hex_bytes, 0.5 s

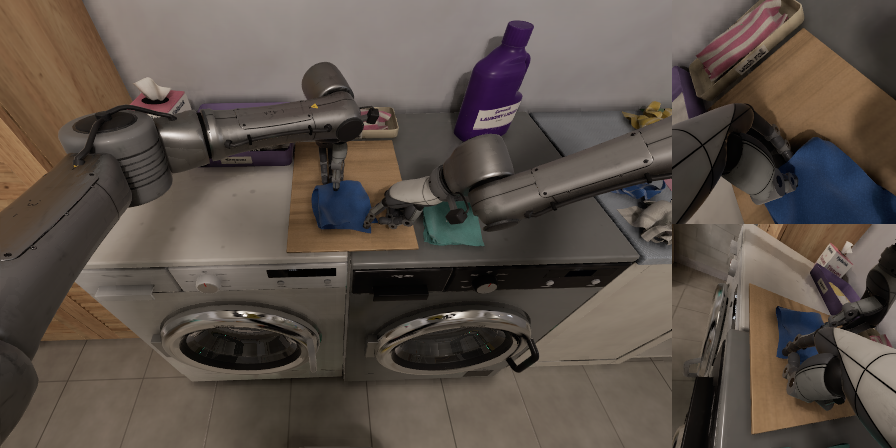R 133 532 441, 3 100 -2, -87 4 49, 0, tips 27 86 102, 31 119 131, 6 44 71, -11 41 63. L 0 515 577, 0 91 -41, 0 -41 -91, 13, tips 16 -36 134, 25 -65 135, 6 -66 135, -11 -66 131. Base. Head 0 49. Camera 550, 0 76 66, 100 0 0

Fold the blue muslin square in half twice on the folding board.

800800800800800800FEE8008008008008008008008008008008008007FE7C97438327FC7FEB657F68588018007A48008017A17FD7FF7A7800800800800800800
